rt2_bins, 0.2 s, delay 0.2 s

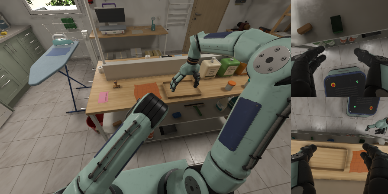R 563 -361 1095, 0 0 -100, 0 100 0, 139, tips 0 -82 177, 15 80 179, -15 80 179. L 512 -20 686, 42 -1 -91, -11 -99 -4, 88, tips 0 56 177, 15 -55 178, -15 -55 178. Camera 49 -14 1585, 68 -11 -72, -16 -99 0

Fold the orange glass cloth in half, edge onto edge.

0 128 128 128 128 128 128 67 128 131 129 128 123 129 128 123 129 127 125 158 137 130 101 108 128 128 128 128 128 128 128 128 128
